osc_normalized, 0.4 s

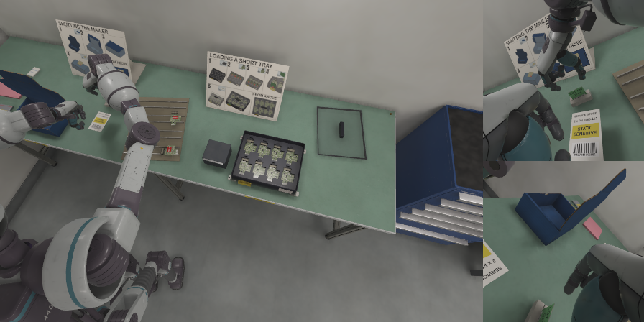R 951 67 105, 17 -1 -99, 13 99 1, 45, tips 22 13 153, 22 102 154, 8 55 93. L 724 99 165, 0 1 -100, -99 -10 0, 6, tips 24 -39 133, 26 -77 135, 9 -55 93. Base. Camera 13 -614 1112, 41 -3 -91, -10 -99 -1

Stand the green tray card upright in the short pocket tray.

[0.000, 0.002, -0.031, 0.000, 0.000, 0.000, 0.25, 0.000, 0.000, 0.000, 0.000, 0.000, 0.000, 0.000, 0.000, 0.000, 0.000, 0.000, 0.000, 0.000, 0.000, 0.000, 0.89, 0.000, 0.000, 0.000, 0.000, 0.000, 0.000, 0.000, 0.000, 0.000, 0.000, 0.000, 0.000]
